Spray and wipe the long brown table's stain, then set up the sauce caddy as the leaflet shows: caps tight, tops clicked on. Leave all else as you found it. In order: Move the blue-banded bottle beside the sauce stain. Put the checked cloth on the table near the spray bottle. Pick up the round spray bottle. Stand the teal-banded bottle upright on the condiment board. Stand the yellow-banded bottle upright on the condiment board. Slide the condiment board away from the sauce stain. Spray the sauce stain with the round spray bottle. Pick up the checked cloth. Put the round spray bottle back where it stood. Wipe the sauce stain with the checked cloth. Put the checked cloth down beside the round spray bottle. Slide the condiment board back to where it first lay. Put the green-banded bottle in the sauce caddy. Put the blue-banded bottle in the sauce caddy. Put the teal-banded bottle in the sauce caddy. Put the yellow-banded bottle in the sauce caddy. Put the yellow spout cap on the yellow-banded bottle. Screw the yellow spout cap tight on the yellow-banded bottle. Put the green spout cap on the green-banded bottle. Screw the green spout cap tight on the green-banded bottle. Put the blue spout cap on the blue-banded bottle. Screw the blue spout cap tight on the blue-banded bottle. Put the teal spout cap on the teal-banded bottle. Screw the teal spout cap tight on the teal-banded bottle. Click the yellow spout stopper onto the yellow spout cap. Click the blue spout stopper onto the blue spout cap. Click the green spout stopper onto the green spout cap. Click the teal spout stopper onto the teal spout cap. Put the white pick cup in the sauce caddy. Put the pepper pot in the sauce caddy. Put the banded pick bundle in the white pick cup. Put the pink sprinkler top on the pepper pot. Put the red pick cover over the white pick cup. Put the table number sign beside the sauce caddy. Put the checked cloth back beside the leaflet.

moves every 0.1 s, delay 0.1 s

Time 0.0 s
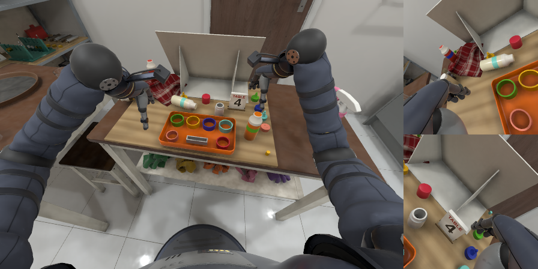C550 R549580366500600500491500600096t515488623i521606624m504606625r487607622l472604602e592591307 L457578341500600500509500400096t515512623i521394624m504394625r487393622l472396602e396577297

hold
R500498500 L500498500
R500495500e500495500 L500495500e500495500
R500490500e500490500 L500490500e500490500
R500485500e500485499 L500485500e500485499
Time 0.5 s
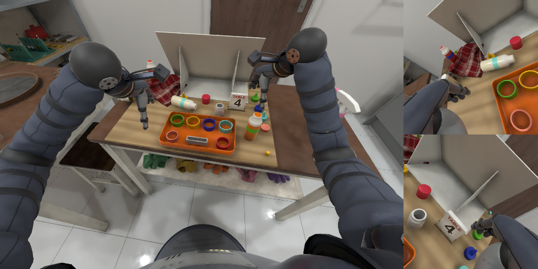C550 R549580366500600500491500600096t515488623i521606624m504606625r487607622l472604602e592591307 L457578341500600500509500400096t515512623i521394624m504394625r487393622l472396602e396577297

R500481499e500481499 L500481499e500481499
R500477499e500477500 L500477499e500477500
R500473500e500475502 L500473500e501475502
R500472500e499475503 L500472500e501475502
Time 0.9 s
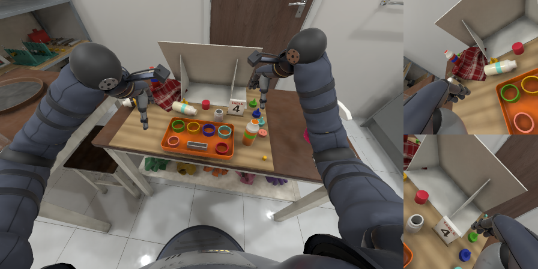C550 R549580366500600500491500600096t515488623i521606624m504606625r487607622l472604602e592592307 L457578341500600500509500400096t515512623i521394624m504394625r487393622l472396602e396578297

R500476500e499477501 L500476500e500477501
R500477500e500478501 L500478500e500478500
R500479500e500479500 L500480500e500479500
R500479500e500479500 L500479500e500479500
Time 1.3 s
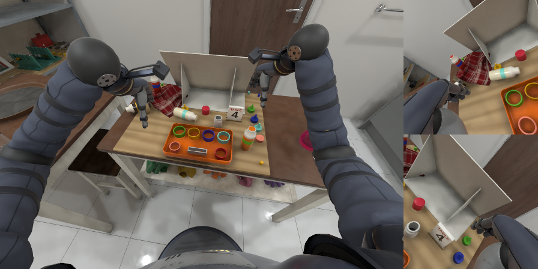C550 R549578366500600500491500600096t515488623i521606624m504606625r487607622l472604602e592591308 L457576341500600500509500400096t515512623i521394624m504394625r487393622l472396602e396577298

R500480500e500480499 L500480500e500480499
R500479500e500479499 L500479500e500479499
R500477500e500477500 L500476499e500477500
R500476500e500476501 L500476499e500476501
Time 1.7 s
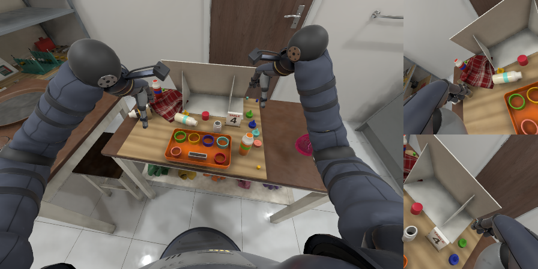C550 R549579366500600500491500600096t515488623i521606624m504606625r487607622l472604602e592590307 L457577342500600500509500400096t515512623i521394624m504394625r487393622l472396602e396576298

R500478499e500479500 L500478500e500479500
R500479499e500479500 L500480500e500479500
R500481500e501480499 L500481500e499480499
R500479500e500479500 L500479500e500479500
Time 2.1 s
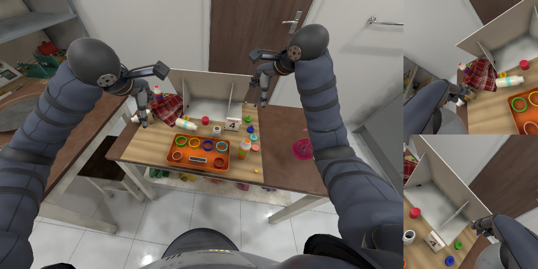C550 R549579366500600500491500600096t515488623i521606624m504606625r487607622l472604602e592591307 L457577341500600500509500400096t515512623i521394624m504394625r487393622l472396602e396577298

R500479500e500479500 L500478500e500479500
R500478500e500479500 L500478500e500479500
R500479500e500479500 L500479500e500479500
R500479500e500479500 L500479500e500479500
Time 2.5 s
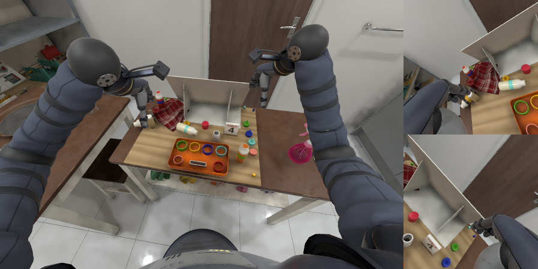C550 R549579366500600500491500600096t515488623i521606624m504606625r487607622l472604602e592591307 L457577341500600500509500400096t515512623i521394624m504394625r487393622l472396602e396577298

R500479500e500479500 L500479499e500479500
R500480500e500480499 L500480499e499480499
R500483500e501481498 L500483500e499481498
R500488499e501485497 L500488500e498485497
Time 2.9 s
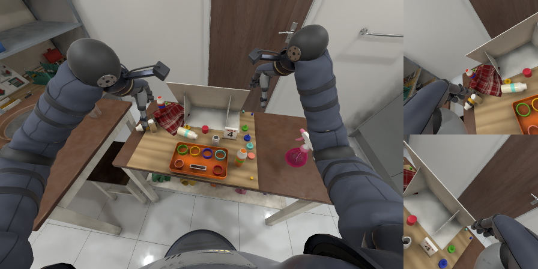C550 R549579366500600500491500600096t515488623i521606624m504606625r487607622l472604602e592591307 L457577341500600500509500400096t515512623i521394624m504394625r487393622l472396602e396577298

R500493499e501491498 L500493500
R500497500 L500497500
hold
hold
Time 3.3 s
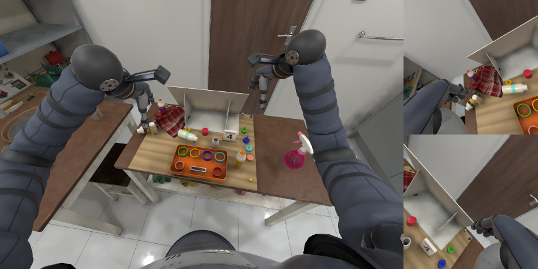C550 R549581366500600500491500600096t515488623i521606624m504606625r487607622l472604602e593591306 L457579341500600500509500400096t515512623i521394624m504394625r487393622l472396602e396577297

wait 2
B500500499
B500500493
B500500482
B500500469
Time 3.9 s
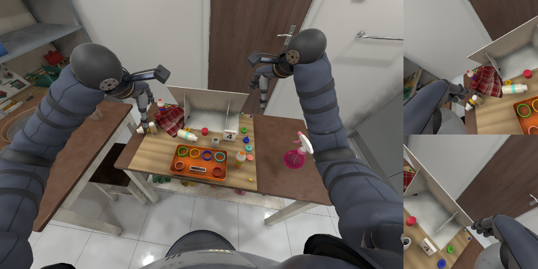C550 R550580366500600500491500600096t515488623i521606624m504606625r487607622l472604602e593591307 L457578341500600500509500400096t515512623i521394624m504394625r487393622l472396602e396577297

L502499500 B500500458
R503500499 B500500449
L502500500 B500500441
L501500500 B500500433
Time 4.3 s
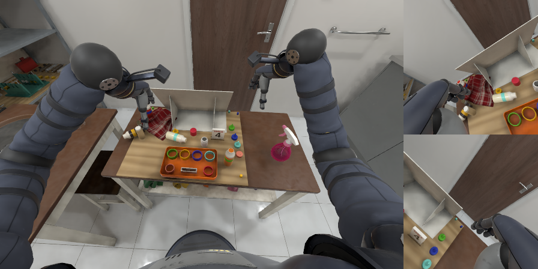C550 R550581366500600500491500600096t515488623i521606624m504606625r487607622l472604602e593591306 L457578341500600500509500400096t515512623i521394624m504394625r487393622l472396602e396577297

B500500427
B500500423
B500500421
R501499499 B500500420
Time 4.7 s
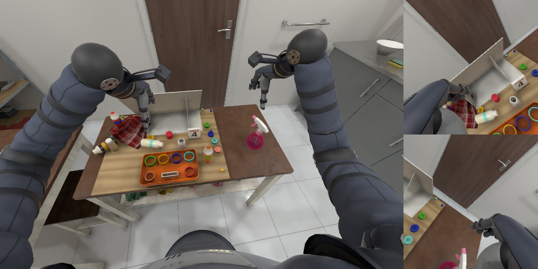C550 R550581366500600500491500600096t515488623i521606624m504606625r487607622l472604602e593591306 L457578342500600500509500400096t515512623i521394624m504394625r487393622l472396602e396577297

B500500421
B500500424
B500500429
B500500435
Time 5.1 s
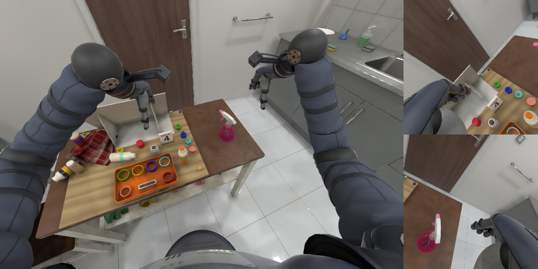C550 R550580366500600500491500600096t515488623i521606624m504606625r487607622l472604602e593591306 L457578342500600500509500400096t515512623i521394624m504394625r487393622l472396602e396577297

R499500500 B500500442
B500500451
B500500461
R498499500 B500500472
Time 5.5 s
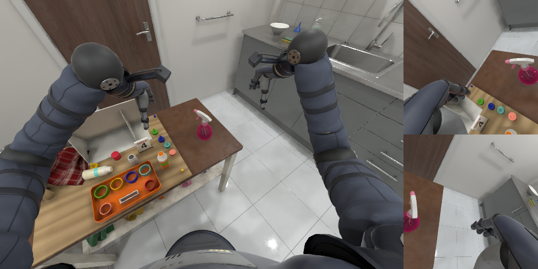C550 R550581366500600500491500600096t515488623i521606624m504606625r487607622l472604602e593591306 L457578342500600500509500400096t515512623i521394624m504394625r487393622l472396602e396577297

B500500483
R498499500 L498500499 B502500494
R498500500 B510500499
B524500501
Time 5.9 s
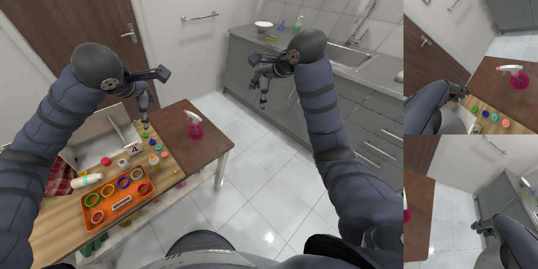C550 R550580366500600500491500600096t515488623i521606624m504606625r487607622l472604602e592591307 L457578342500600500509500400096t515512623i521394624m504394625r487393622l472396602e396577297

B538500500
B550500500
B557500500
B560500500
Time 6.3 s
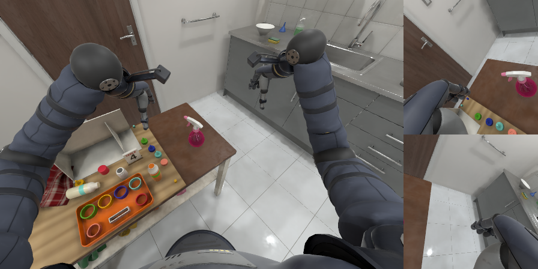C550 R549580367500600500491500600096t515488623i521606624m504606625r487607622l472604602e592591307 L457578342500600501509501400096t515512623i521394624m504394625r487393622l472396602e396577298

B557500499
B551500499
B541500500
B528500500
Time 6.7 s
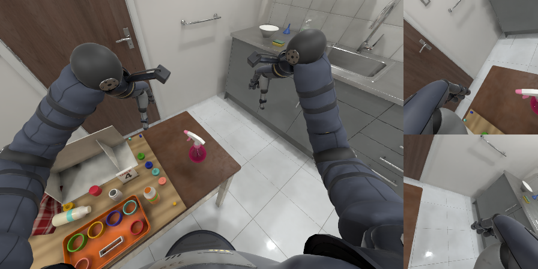C550 R549581366500600500491500600096t515488623i521606624m504606625r487607622l472604602e593591306 L457579341500600500509500400096t515512623i521394624m504394625r487393622l472396602e396577296

B512500500
B502500508
L500497494 B499500522
R499498497 B500500539
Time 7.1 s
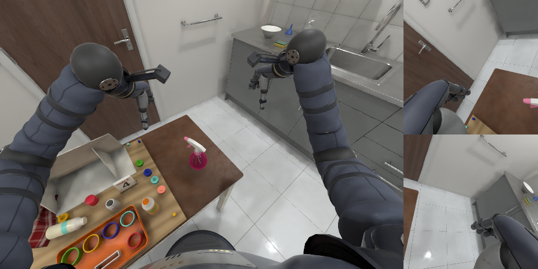C550 R549581366500600499491501600096t515488623i521606624m504606625r487607622l472604602e592591305 L457579341500600500509500400096t515512623i521394624m504394625r487393622l472396602e396577295

R497501503 L497501502 B500500553
R496502504 L496502503 B500500564
B500500569
B500500569
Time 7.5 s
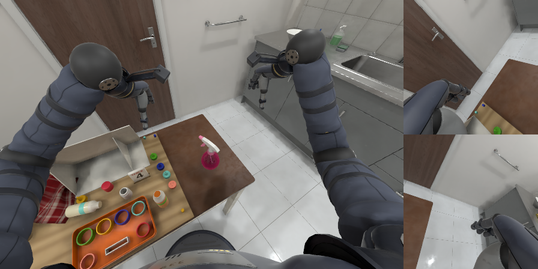C550 R549581366500600500491500600096t515488623i521606624m504606625r487607622l472604602e592591306 L456579341500600500509500400096t515512623i521394624m504394625r487393622l472396602e396577296

B500500563
B500500554
B500500541
R502500501 L502500501 B500500526
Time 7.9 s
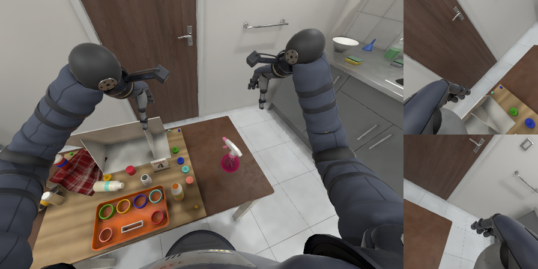C550 R549580367500600500491500600096t515488623i521606624m504606625r487607622l472604602e592591307 L456578341500600500509500400096t515512623i521394624m504394625r487393622l472396602e396577297

hold
R503499498
R503500499 L502500500
hold
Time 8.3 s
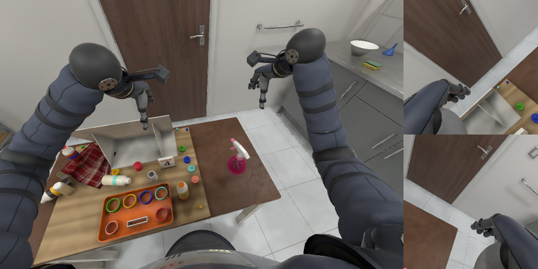C550 R549580366500600500491500600096t515488623i521606624m504606625r487607622l472604602e593591307 L456578341500600500509500400096t515512623i521394624m504394625r487393622l472396602e396577297

hold
hold
hold
hold
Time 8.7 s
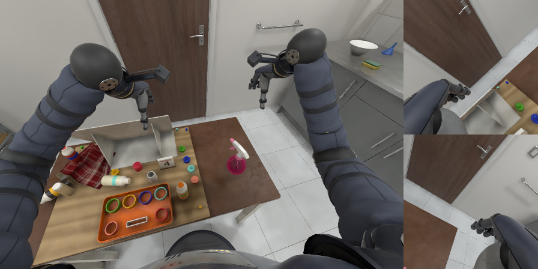C550 R550580366500600500491500600096t515488623i521606624m504606625r487607622l472604602e593591306 L457579341500600500509500400096t515512623i521394624m504394625r487393622l472396602e396577297

hold
hold
L479495509499501500500e479485489
L459491518497503499500e461470477
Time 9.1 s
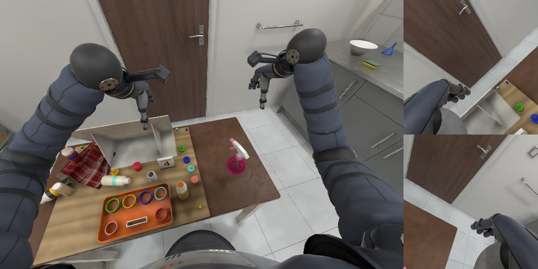C550 R549580366500600500491500600096t515488623i521606624m504606625r487607622l472604602e592591307 L457578341500600500509500400096t515512623i521394624m504394625r487393622l472396602e396577297

L448489522496503498500e458466471
L448488522496503498500e470476475
L450488522497502498500e481487481
L452489522497502499500e487493486
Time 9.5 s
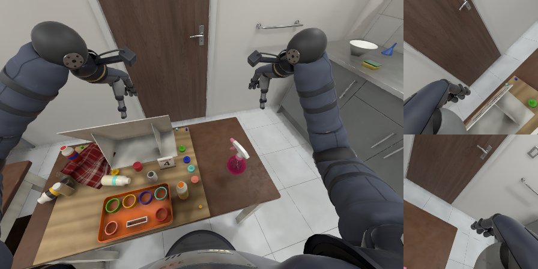C550 R550580366500600500491500600096t515488623i521606624m504606625r487607622l472604602e593591307 L438574350501600495505495400096t515512623i521394624m504394625r487393622l472396602e382565287

L451489522497503499500e492492492
L450489522497503499500e494491494
L450489522497503499500
L451489522497503499500
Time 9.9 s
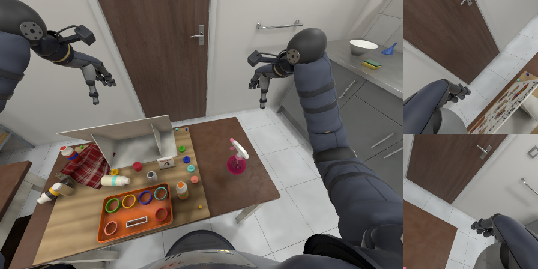C550 R549580366500600500491500600096t515488623i521606624m504606625r487607622l472604602e592591307 L416570359503599489501489401096t515512623i521394624m504394625r487393622l472396602e377561283

L452489522497503499500
L452489522497502499500
L452489522497502500500
L455490520497503500500
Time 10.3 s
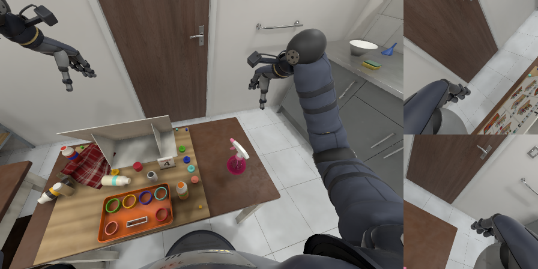C550 R549581366500600500491500600096t515488623i521606624m504606625r487607622l472604602e593591306 L395565368505599484496484401096t515512623i521394624m504394625r487393622l472396602e379556286

L472494512498502500500
L491497504
L500499501
hold
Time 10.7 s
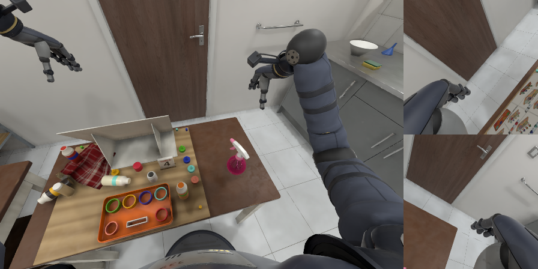C550 R550581366500600500491500600096t515488623i521606624m504606625r487607622l472604602e593591306 L383562374506598480493481402096t515512623i521394624m504394625r487393622l472396602e384549291

hold
L489517494501500501500r500502500l500501501
L478534488503501501500t500494502i500503501m500502500r500505500l500503502
L472542485503501500500t500497501m500503500r500503500l500502501
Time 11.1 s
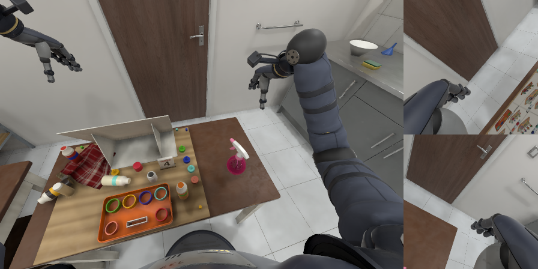C550 R549581366500600500491500600096t515488623i521606624m504606625r487607622l472604602e592591306 L381565373504598481493482402096t515512623i521394624m504394625r488394622l472396602e382551290

L471541485503501500500t500494501i500503501m500502500r500504500l500503502
L473540486504501501500t500483503i500509502m500507500r500503500
L475540486504501501500t500496500i500505500m500505500r500505500l500503501e483516470
L475540486503501500500i500503499m500505500l500502501
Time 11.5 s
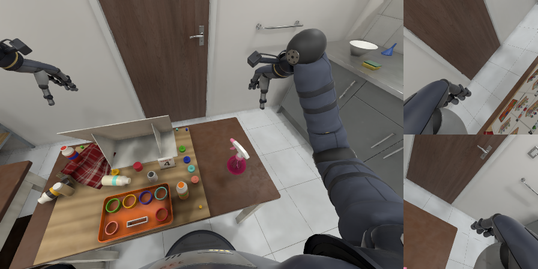C550 R550580366500600500491500600096t515488623i521606624m504606625r487607622l472604602e593591307 L370582367503599486492487401089t515503625i521400626m504398625r488399622l472400605e374562278

L473540486503501500500t500499500i500499500m500501500r500504500l500503502
L472541486503502501500t500484500i500507501m500505500r500503500
L473541486503501501500t500498499i500504500m500505500r500505500
L474540486504501501500t500502499i500501499m500505500l500502501
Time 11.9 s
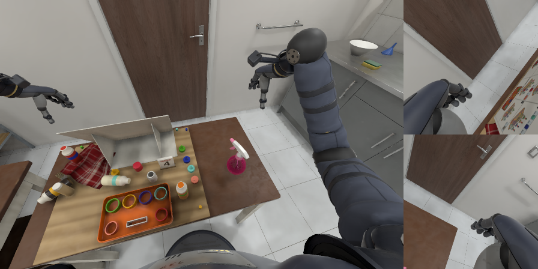C550 R550580366500600500491500600096t515488623i521606624m504606625r487607622l472604602e593591307 L358600362502600491490491401078t515496626i521404626m504403625r488404622l472404607e369568267

L474540486504501501500t500504499i500500499m500505500r500504500l500503501
L473540486503501501500i500503500r500503500l500502501
L473541486503501501500t500494500i500502500m500501500r500504500l500503501
L473540486504501501500t500498500i500502500m500503500
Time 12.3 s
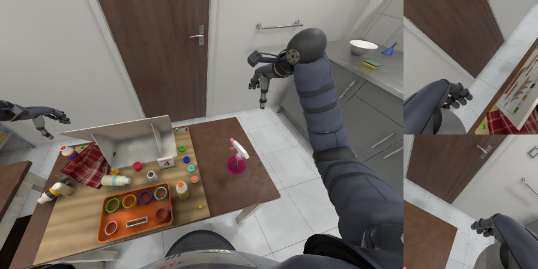C550 R549580366500600500491500600096t515488623i521606624m504606625r487607622l472604602e592591307 L347617356501600496488496401072t515496625i521408626m504410625r488409622l472408608e367573260

L476538487503501501500t500494500i500503500
L485524492502501500500t500484499i500509500m500506500
Lt500498500i500501500m500501500
Lt500506500i500499500
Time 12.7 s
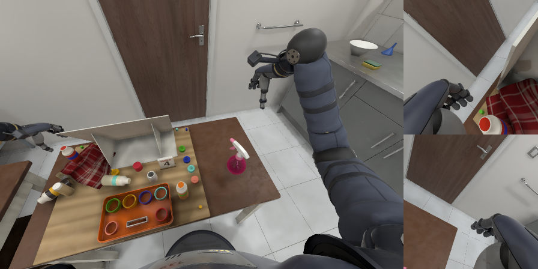C550 R550580366500600500491500600096t515488623i521606624m504606625r487607622l472604602e593591307 L337632351500600500487500401060t515488625i521413626m504413625r488412622l472410609e369577258

Li500498500
hold
hold
Lt500501500i500499500
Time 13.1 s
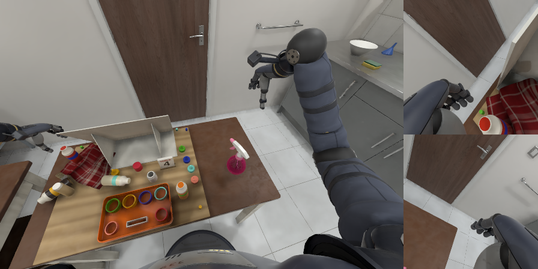C550 R549580366500600500491500600096t515488623i521606624m504606625r487607622l472604602e592591307 L337632351500600500487500401065t515493625i521413626m504413625r488412622l472410609e368578258

Lt500505500i501494500m500497500r500507499l500502501
Lt500511500i502488500m501491501r500525491l502519502
Lt500516499i502488500m502485500r501543469l506544489
Lt500514499i502489499m502485500r502539455l507549463
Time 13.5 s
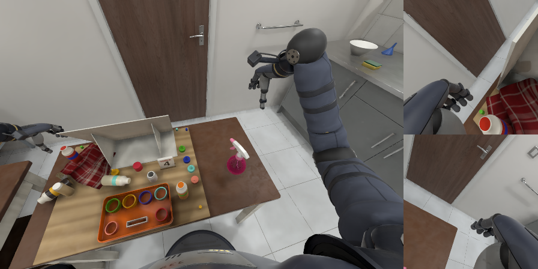C550 R550580366500600500491500600096t515488623i521606624m504606625r487607622l472604602e592591307 L337632351500600500487500401076t515499625i522406626m504409626r488422619l473416610e369578258

Lt500508498i501493498m501490499r502520457l503527453
Lt500503499r501504476l500506465
Ll500497487
Lr500500498l501499496
